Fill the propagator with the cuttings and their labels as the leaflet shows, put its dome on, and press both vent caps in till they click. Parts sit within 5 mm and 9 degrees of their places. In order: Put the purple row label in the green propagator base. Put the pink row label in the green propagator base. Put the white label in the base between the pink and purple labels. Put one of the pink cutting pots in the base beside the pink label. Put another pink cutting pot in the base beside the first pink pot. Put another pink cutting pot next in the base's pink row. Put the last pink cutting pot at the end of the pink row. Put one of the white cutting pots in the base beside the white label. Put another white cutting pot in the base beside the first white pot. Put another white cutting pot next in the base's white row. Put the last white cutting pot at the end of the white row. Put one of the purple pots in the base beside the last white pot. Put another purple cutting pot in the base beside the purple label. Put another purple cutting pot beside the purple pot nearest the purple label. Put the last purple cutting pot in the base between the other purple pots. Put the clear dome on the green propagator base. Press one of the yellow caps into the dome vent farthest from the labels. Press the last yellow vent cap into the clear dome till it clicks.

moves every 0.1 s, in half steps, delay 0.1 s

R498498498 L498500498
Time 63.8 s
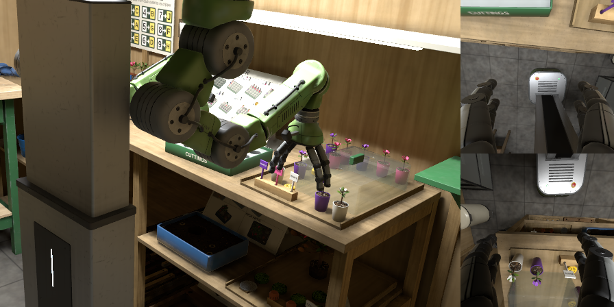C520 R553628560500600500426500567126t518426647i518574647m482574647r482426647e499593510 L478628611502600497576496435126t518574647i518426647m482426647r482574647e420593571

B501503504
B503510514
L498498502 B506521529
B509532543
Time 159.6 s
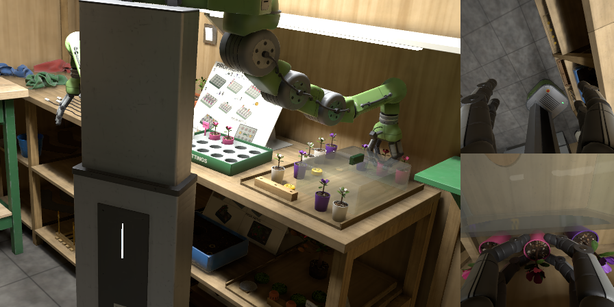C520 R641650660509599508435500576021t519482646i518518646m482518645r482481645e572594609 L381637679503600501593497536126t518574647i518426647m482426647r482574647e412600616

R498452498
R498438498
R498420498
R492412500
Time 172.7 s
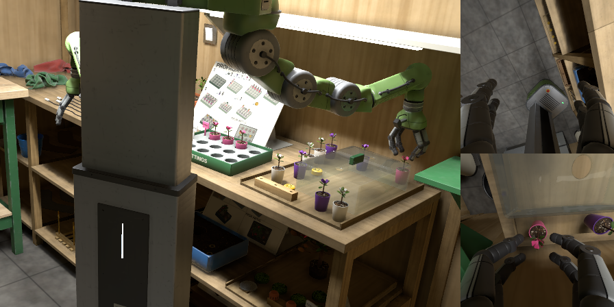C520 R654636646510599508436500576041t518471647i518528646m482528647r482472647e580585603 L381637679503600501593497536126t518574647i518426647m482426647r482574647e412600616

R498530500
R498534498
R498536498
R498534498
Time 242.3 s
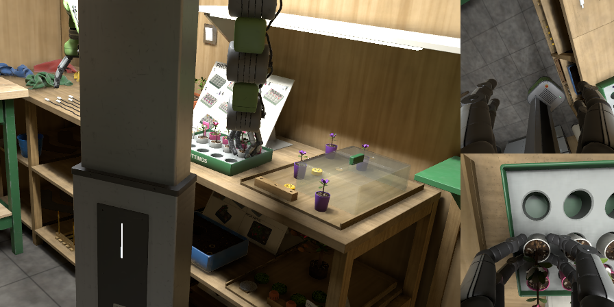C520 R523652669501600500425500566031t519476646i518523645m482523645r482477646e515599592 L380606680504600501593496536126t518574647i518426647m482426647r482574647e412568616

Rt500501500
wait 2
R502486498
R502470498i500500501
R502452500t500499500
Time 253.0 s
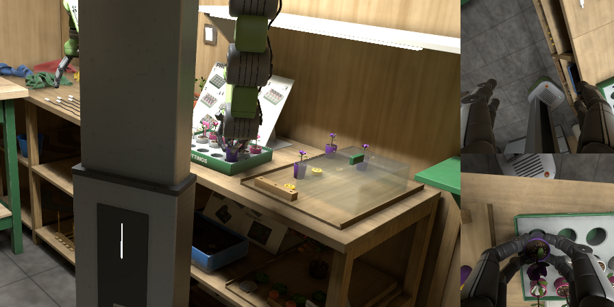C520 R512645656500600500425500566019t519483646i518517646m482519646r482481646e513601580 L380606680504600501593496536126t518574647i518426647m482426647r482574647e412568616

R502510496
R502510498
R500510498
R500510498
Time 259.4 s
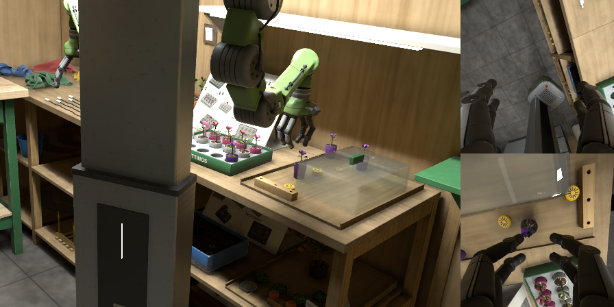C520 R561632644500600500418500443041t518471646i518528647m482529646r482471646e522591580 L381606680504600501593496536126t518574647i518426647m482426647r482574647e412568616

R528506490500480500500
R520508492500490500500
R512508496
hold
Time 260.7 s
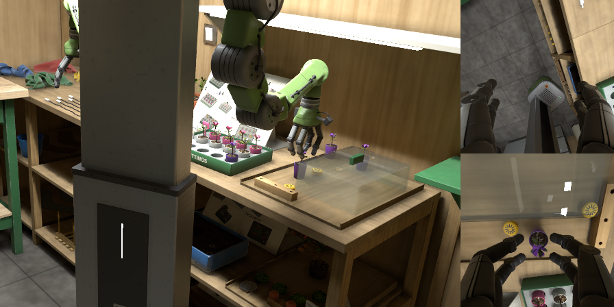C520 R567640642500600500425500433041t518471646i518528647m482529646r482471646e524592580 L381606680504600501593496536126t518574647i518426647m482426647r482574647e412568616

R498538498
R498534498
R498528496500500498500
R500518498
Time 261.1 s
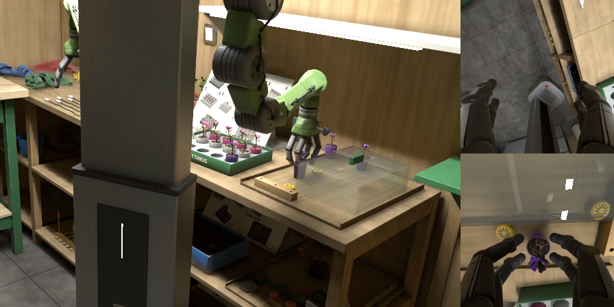C520 R567648642500600500425500433041t518471646i518528647m482529646r482471646e523595580 L381606680504600501593496536126t518574647i518426647m482426647r482574647e412568616

R500514498
hold
hold
hold
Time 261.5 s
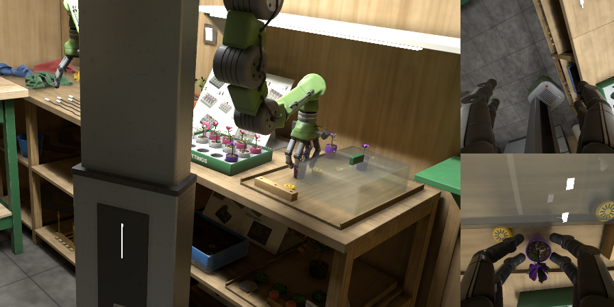C520 R567650642500600500426500433041t518471646i518528647m482529646r482471646e523595579 L381606680504600501593496536126t518574647i518426647m482426647r482574647e412568616

Rt500505500i500494500m500495500r500505500
Rt500511500i500489500m500489500r500511500
Rt500511500i500488500m500488500r500511500
Rt500510500i500489500m500489500r500511500
Rt500500499i500497498m500497498r500503498
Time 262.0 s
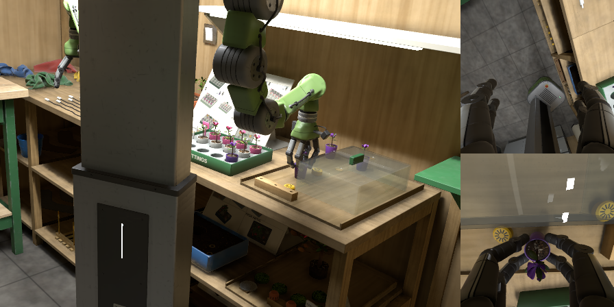C520 R567650642500600500426500433023t518481647i518519647m482521647r482479647e523595579 L381606680504600501593496536126t518574647i518426647m482426647r482574647e412568616

Rt500504497i500492496m500490496r500509496
Rt500505497i500491495m500489495r500510495
Ri500492497m500491497
Ri500493498m500491497r500510497
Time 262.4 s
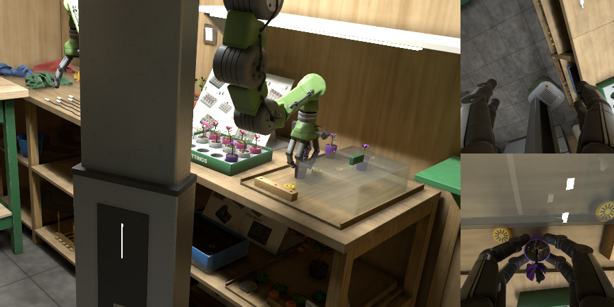C520 R567650642500600500425500433020t519481646i518518646m482520646r482479646e523595579 L381606680504600501593496536126t518574647i518426647m482426647r482574647e412568616

hold
hold
R500486498
R500472498
R500454498
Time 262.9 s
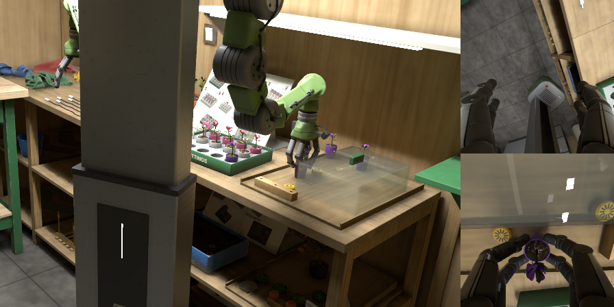C520 R567650642500600500426500433021t519481646i518518646m482520646r482479646e523595579 L381606680504600501593496536126t518574647i518426647m482426647r482574647e412568616

R500442498
R500424500
R496414502t500506498i500491497m500489496r500513496
R474428514t500507497i500489496m500487495r500514495
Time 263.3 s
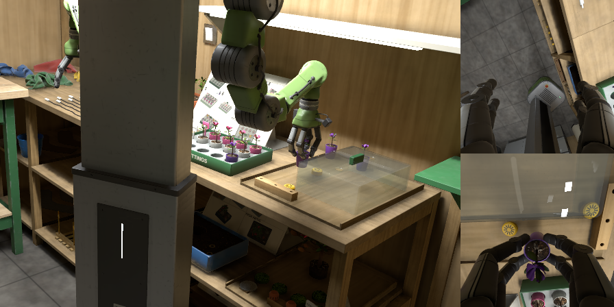C520 R567638642501600500425501433020t519481646i518518646m482520646r482479646e523592580 L381606680504600501593496536126t518574647i518426647m482426647r482574647e412568616

R450452525498498502500t500508497i500488496m500486495r500515495
R430476533498496502500
R420490535t499505498i500492497m500489496r500512496
R416498537500496500500t499504499i500494498m500491497r500511497e482496504
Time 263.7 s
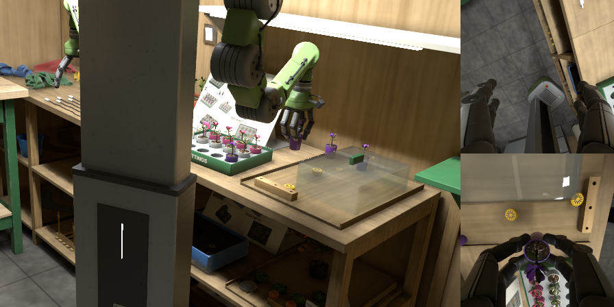C520 R558627647500600500426500432019t519482645i518517646m482519646r482480646e522588582 L381605680503600501593497536126t518574647i518426647m482426647r482574647e412568616

R416500539t499503499r500510497e484494508
R416500539502496502500t500504499r500511497
R416502537502496502500t500506498i500492497m500489496r500513496
R418502535502496502500t500507497i500490496m500487495r500514495
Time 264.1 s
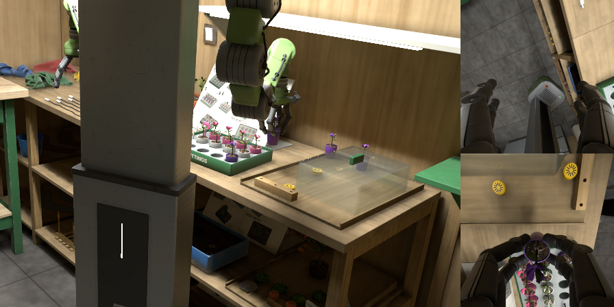C520 R541627655501600500428500431020t519482645i518517646m482520646r482479646e519587584 L380606680504600501593497536126t518574647i518426647m482426647r482574647e412568616

R418502535500496502500i500489496m500486495r500515494
R416500539500496502500
R416498541500496502500
R418496541502496502500
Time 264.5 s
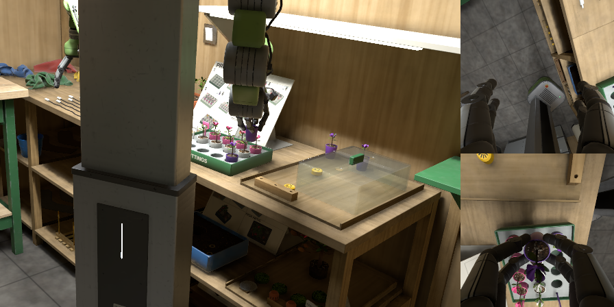C520 R523628663501600499430500429018t519483645i518517645m482519646r482480646e516588589 L381606680503600501593497536126t518574647i518426647m482426647r482574647e412568616

R416498541502496502500
R414498539502496502500
R414498537502496502500
R414498539502496502500
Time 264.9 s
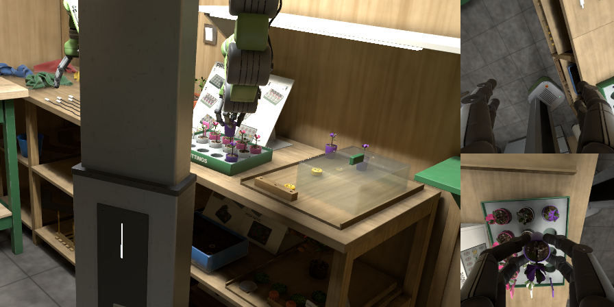C520 R506628672500600500432500427018t519483645i518517645m482519646r482480645e511587597 L380606680503600501593497536126t518574647i518426647m482426647r482574647e412568616

R414500541502496502500
R418500541502496502500
R422504539
R430520535
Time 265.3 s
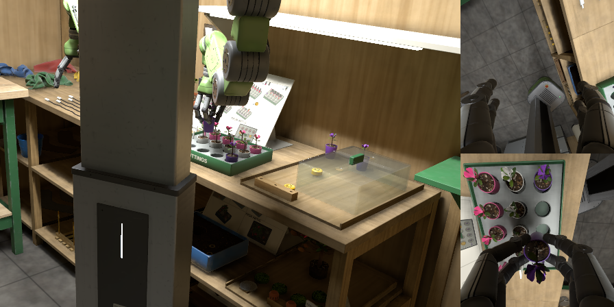C520 R487628680500600500434500425018t519483645i518517645m482519646r482480645e504584607 L380606680503600501593496536126t518574647i518426647m482426647r482574647e412568616

R440540529
R462554518
R482556508
R496548500
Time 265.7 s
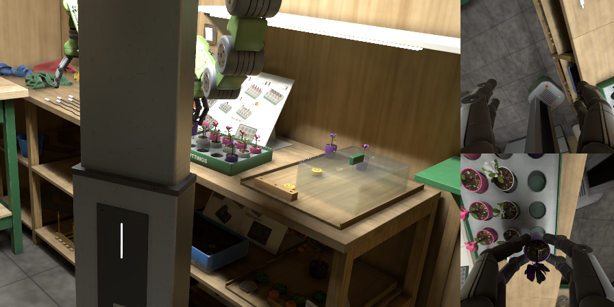C520 R475635687500600499435500424018t519483645i518517645m482519646r482480645e498583613 L380606680504600501593496536126t518574647i518426647m482426647r482574647e412568616

R500534498
R502518498
R502506498t499504499i501492497m501488496r501512496
Rt499502500i501495498m501491497r501510497
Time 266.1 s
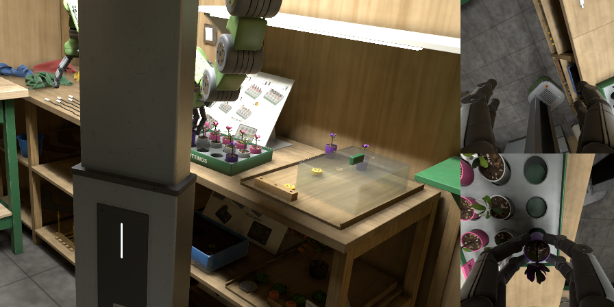C520 R474643687499600500434500424018t519483645i518517645m482519646r482480645e498584613 L380606680504600501593496536126t518574647i518426647m482426647r482574647e412568616

Ri501495499m501491497r501510497
Ri501495498m501491497r501510497
Ri501495499m501491497r501510497
Ri501494498m501491497r501510497
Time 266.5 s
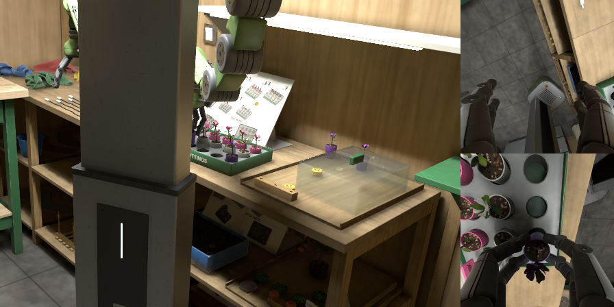C520 R474643687499600500434500424019t519482646i518517646m482519646r482480646e498584613 L380606680504600501593496536126t518574647i518426647m482426647r482574647e412568616

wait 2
R502498496
R504500496i501495498m501491497r501510497
R504504498i501495499m501491497r501510497
R502508498i501495499m501491497r501510497
R502510498i501495499m501491497r501510497
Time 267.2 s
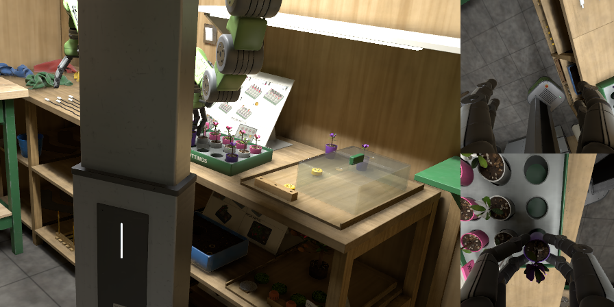C520 R474644687499600500434500424019t519482646i518517646m482519646r482480646e499585613 L380606680504600501593496536126t518574647i518426647m482426647r482574647e412568616

R502510496i501495498m501491497r501510497
R502510496i501495498m501491497r501510497
R500510498i501495498m501491497r501510497
R500510498i501495498m501491497r501511497
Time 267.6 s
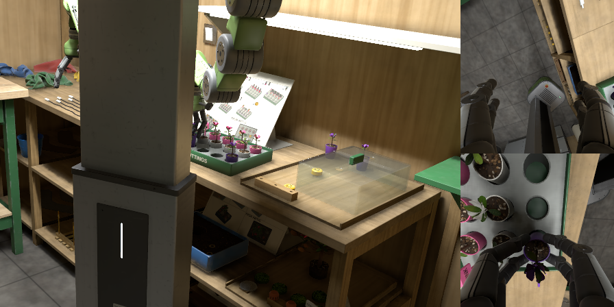C520 R474646687499600500434500424019t519482646i518517646m482519646r482480646e499585612 L380606680504600501593496536126t518574647i518426647m482426647r482574647e412568616

R500510498500500498500i501495498m501491497r501511496
R502510496i501495498m501491497r501511496
R502510498i501495498m501491497r501511496
R502510498i501495499m501491497r501510497
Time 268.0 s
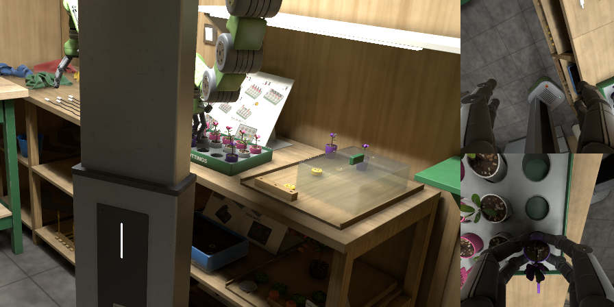C520 R474649687500600500434500425019t519482646i518517645m482520646r482480646e498585613 L380606680504600501593496536126t518574647i518426647m482426647r482574647e412568616

R500510498i501495499m501491497r501510497
R500510496i501495499m501491497r501510497
R502510496i501494498m501491497r501510497
R502510498i501494498m501491497r501510497
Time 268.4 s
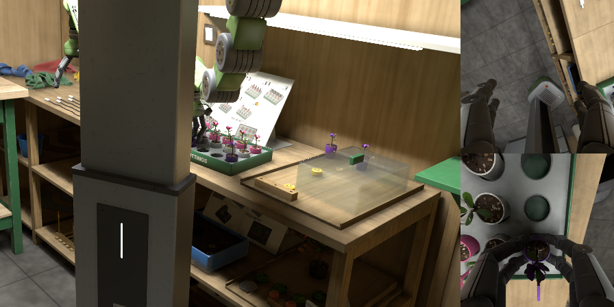C520 R474651687500600500434500424019t519482646i518517646m482520646r482480646e498585613 L380606680504600501593496536126t518574647i518426647m482426647r482574647e412568616

R502508498i501495498m501491497r501510497
R502498496t499504498i501493497m501489496r501512496
Ri501493498m501489497r501512496
Ri501493498m501489497r501512496
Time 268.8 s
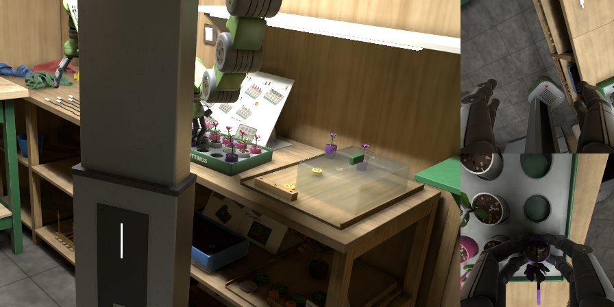C520 R474652687500600500434500425019t519482645i518517645m482519646r482480646e498585613 L380605679504600501593496536126t518574647i518426647m482426647r482574647e412568616

Ri501493498m501489496r501512496
Ri501493498m501489496r501512496
Ri501493498m501489496r501512496
R500498498t500502500i501496499m501493498r501507498
Rt500501500i500499500m500499500r500501500
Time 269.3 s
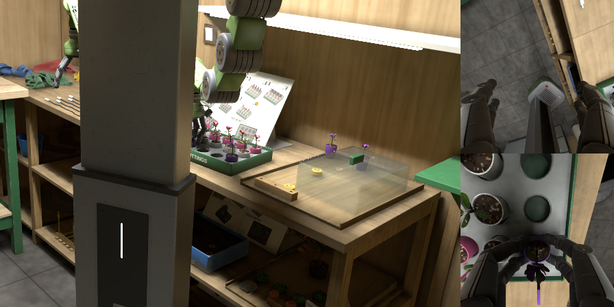C520 R474652687500600500434500424019t518482645i518517645m482520646r482480646e498585613 L380606680504600501593496536126t518574647i518426647m482426647r482574647e412568616

Rt500499500i500501500m500501500r500499500
Rt500498500i500502500m500502500r500499500
Rt500498500i500502500m500502500r500498500
Rt500497500i500503500m500502500r500498500
Rt500497500i500504500m500503500r500497500
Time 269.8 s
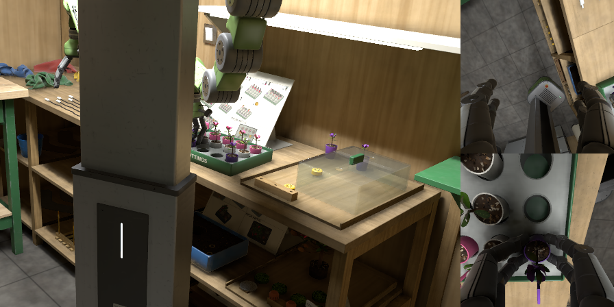C520 R474652687500600500434500424023t519480645i518519646m482522646r482477646e498585613 L380606680504600501593496536126t518574647i518426647m482426647r482574647e412568616

hold
Ri500501500m500501500
hold
hold
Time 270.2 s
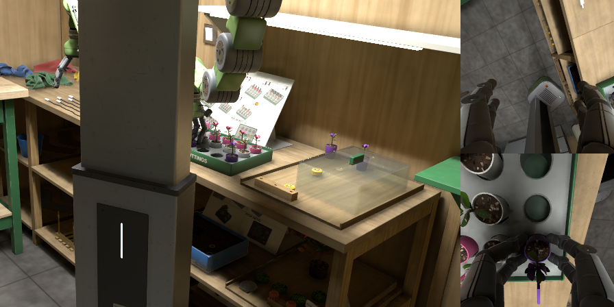C520 R474652687500600500434500424029t519477645i518523646m482525646r482475646e498585613 L380606680504600501593496536126t518574647i518426647m482426647r482574647e412568616

hold
R502492498
R502482498
R502472498
R504464496t500499500i500503500m500501500
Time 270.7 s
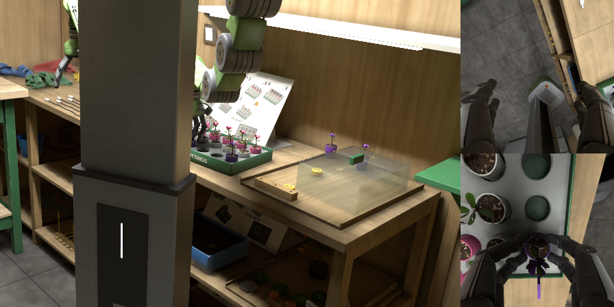C520 R474650687500600500434500425029t519477645i518522646m482525646r482475646e498585613 L380606680504600501593496536126t518574647i518426647m482426647r482574647e412568616

R502454496t500498500
R502446494t500497501i500503501
R500444494i500502501r500499501
R502448496m500501501
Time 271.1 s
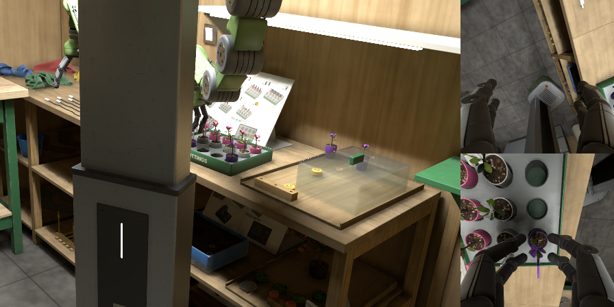C520 R474640687500600501434500425035t519475646i518525646m482525646r482475646e499584612 L380606680504600501593496536126t518574647i518426647m482426647r482574647e412568616

R516458500r500499500
R534470500498502500500m500501500
R548484502500510500500
R554492503500518500500t500499500i500501500
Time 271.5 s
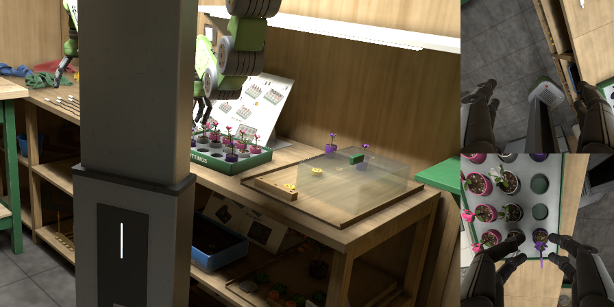C520 R479633687500600500434500425036t519474646i518526647m482526647r482474646e500583613 L380606680504600501593496536126t518574647i518426647m482426647r482574647e412568616

R556496503502526500500
R556498503502532500500
R558498501502534500500
R558498501502534500500
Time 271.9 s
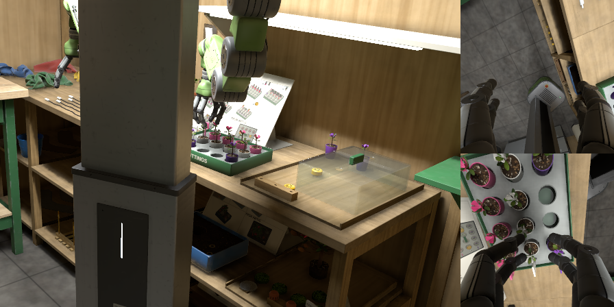C520 R490632688500600501420501440038t519473646i518527647m482527646r482473646e504584612 L380606680504600501593496536126t518574647i518426647m482426647r482574647e412568616

R558498501504534500500
R558500501504534498500t500499500i500501500m500501500r500499500
R558498501502534498500
R558496503502534500500m500501500r500499500
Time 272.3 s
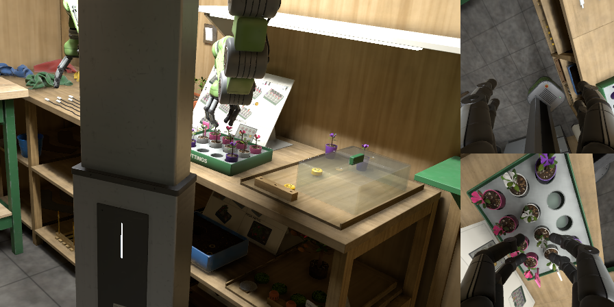C520 R502632689501600504408502461039t519473646i518527647m482527646r482473646e509585611 L380606680504600501593496536126t518574647i518426647m482426647r482574647e412568616

R558498503504534500500
R558500501504534500500t500499500i500501500m500501500r500499500
R558498501504534500500
R556496501502534500500
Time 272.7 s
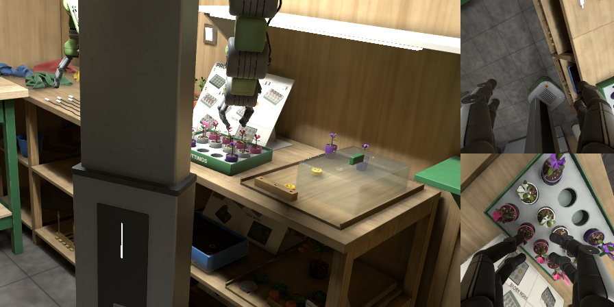C520 R514632690501600505401502484040t519472646i518528647m482528646r482472646e513586610 L380606680504600501593496536126t518574647i518426647m482426647r482574647e412568616

R556496501502534500500
R556498501502534500500m500501500r500499500
R558498503504534498500
R558500503504534498500
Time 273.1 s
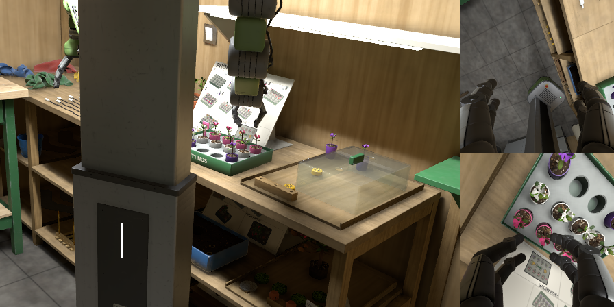C520 R526631691502600507400502509041t519471646i518528647m482529646r482471646e517586611 L380606680504600501593496536126t518574647i518426647m482426647r482574647e412568616

R558498503504534500500
R556498501504534500500
R556498501502534500500
R556498501502532500500
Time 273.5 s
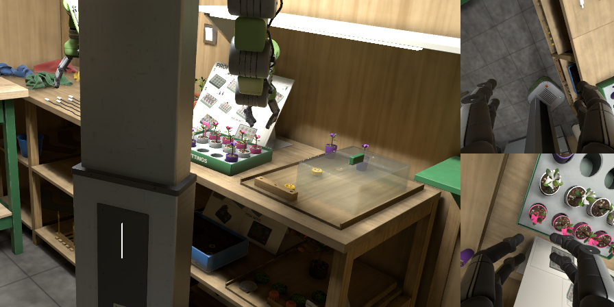C520 R538631692504600508406501533041t519471646i518528647m482529646r482471646e521586612 L380606680504600501593496536126t518574647i518426647m482426647r482574647e412568616

R550496503502528500500
R542498500502524498500
R530498500502520498500
R520500498502514500500
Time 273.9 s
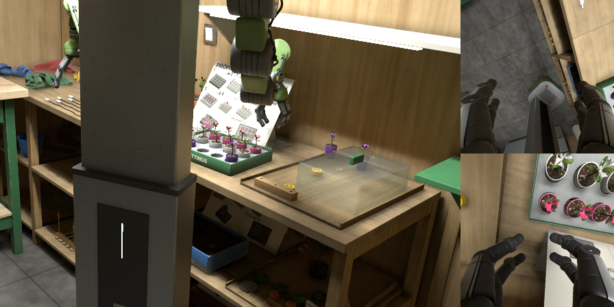C520 R548631693506599508414501551041t519471646i518528647m482529646r482471646e525584613 L381606680504600501593496536126t518574647i518426647m482426647r482574647e412568616

R510498498
R504498498
hold
hold
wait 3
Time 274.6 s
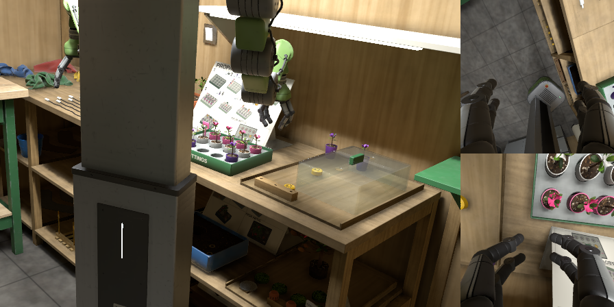C520 R550631693506599508416501554041t519471646i518528647m482529646r482471646e526584614 L380606680504600501593496536126t518574647i518426647m482426647r482574647e412568616

R498498498
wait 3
L500500498
Re500504502 L500504498e500506502
Re502510504 L500512498e500514502
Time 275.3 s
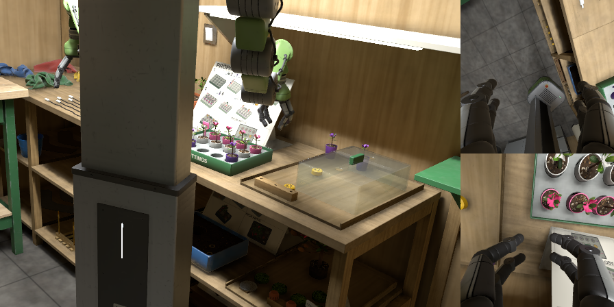C520 R550631693506599509416501554041t519471646i518528647m482529646r482471646e526584614 L380606680504600501593496536126t518574647i518426647m482426647r482574647e412568616

Re502516506 L502520496e500522500
R502496498e502520506 L502524496e500526500
R502496498e502522508 L500530498e500532502
Re502522508 L500534498e500536502
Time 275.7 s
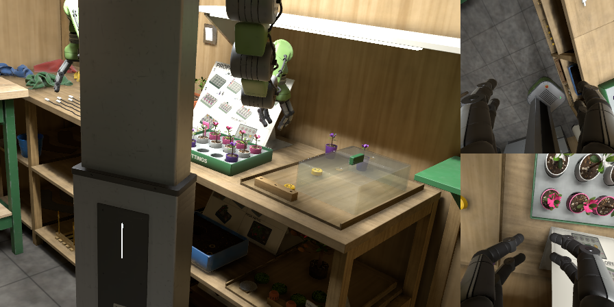C520 R550631693506599509416501554041t519471646i518528647m482529646r482471646e526587614 L381610680504600501593496536126t518574647i518426647m482426647r482574647e412572616

Re502522508 L500540498e500540502
Re504522510 L500542498e500542502
Re504522510 L500538498e500540502
Re502520510 L502532496e500534502
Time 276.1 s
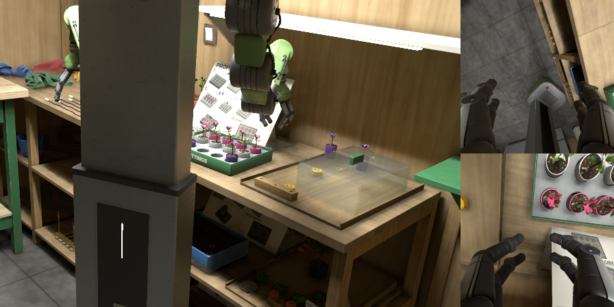C520 R550631693506599509416500554041t519471646i518528647m482529646r482471646e526592615 L380618680504600501593496536126t518574647i518426647m482426647r482574647e412580616

Re502516508 L502528496e500530502
Re502512508 L500524498e498526502
Re502510506 L500520498e498522502
Re502508506 L500516498e500516502
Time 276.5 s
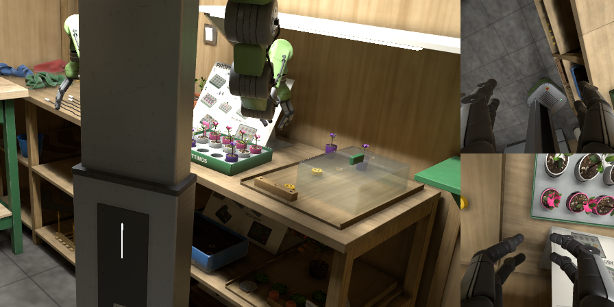C520 R550631693506599509416501554041t519471646i518528647m482529646r482471646e527596617 L381624680504600501593496536126t518574647i518426647m482426647r482574647e412586616

Re502506504 L500512496e500514502
Re502504504 L500508498e498510502
Re502504504 L500506498e500508502
Re502504504 L502506498e500508502
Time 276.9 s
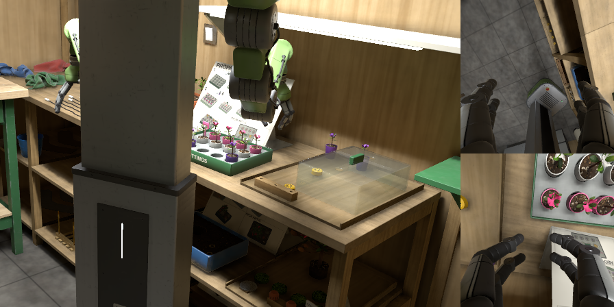C520 R550631693506599509416501554041t519471646i518528647m482529646r482471646e527598617 L380627680504600501593496536126t518574647i518426647m482426647r482574647e412589616

Re500504502 L502506496e500508502
R500500498 L500506496e500510502
L500506498
hold
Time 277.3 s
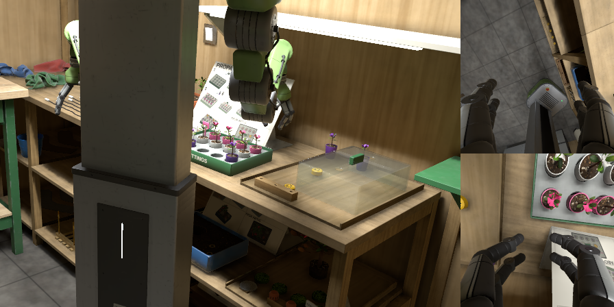C520 R550631693506599509416501554041t519471646i518528647m482529646r482471646e527599618 L380629680504600501593496536126t518574647i518426647m482426647r482574647e412591616

hold
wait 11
R512498498500502500500
R526498500500504500500
R542498500502506500500
